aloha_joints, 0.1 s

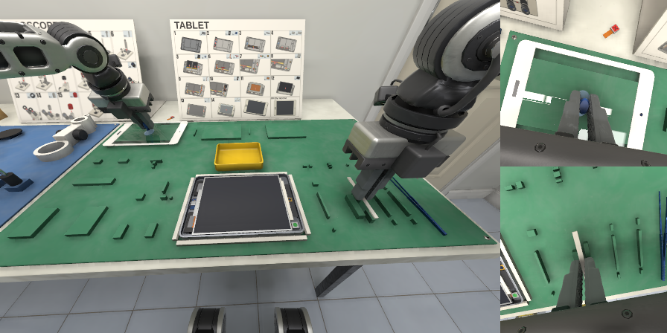R joints 119 58 -96 130 -67 94 -110, 311 -196 38, 1 0 -100, 5 -100 0, 6. L joints 124 50 -122 90 95 -65 40, 565 299 34, 43 2 -90, 5 -100 0, 11. Torso joints 163. Base. Head 0 41. Camera 124 0 260, 75 0 -66, 0 -100 0
[2.159, 0.871, -2.126, 1.573, 1.656, -1.140, 0.706, 0.10, 2.080, 1.005, -1.677, 2.266, -1.163, 1.646, -1.927, 0.05, 0.163, 0.000, 0.000, 0.000, 0.000, 0.722]

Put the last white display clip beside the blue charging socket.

[2.152, 0.870, -2.128, 1.573, 1.659, -1.138, 0.705, 0.00, 2.071, 0.792, -1.662, 2.219, -1.138, 1.573, -1.776, 0.06, 0.163, 0.000, 0.000, 0.000, 0.000, 0.721]
